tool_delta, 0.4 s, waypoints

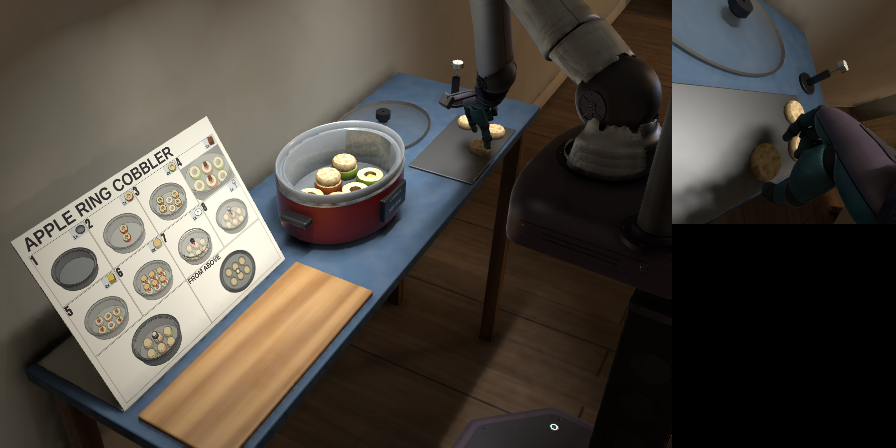R 312 843 1479, 23 97 5, -24 0 97, 39, tips 15 9 125, 15 83 125, 6 43 74, -10 40 66, -22 39 60. Base. Camera 890, -1 59 81, 100 2 0

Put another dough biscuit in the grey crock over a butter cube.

R506498523500500500499t500500500i500500500m500500500r500500500l500500500
